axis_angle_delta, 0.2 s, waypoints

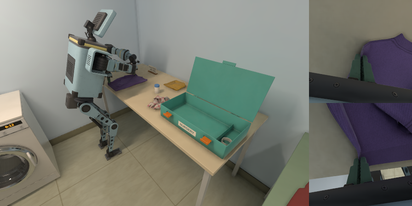R 216 134 830, 0 10 -100, 1 -100 -10, 3. L 547 140 832, 4 10 -99, 0 -100 -10, 4. Base. Camera -323 -1409 1547, 50 67 -55, 79 -61 -2

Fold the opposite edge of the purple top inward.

right position: 0.0 -0.8 0.9; rotation: 1.00 0.03 0.00 4.5; gripper: 0.0
left position: 0.0 -0.9 1.0; rotation: 0.95 -0.28 0.10 4.8; gripper: 0.0
base: 0.0 0.0 0.0
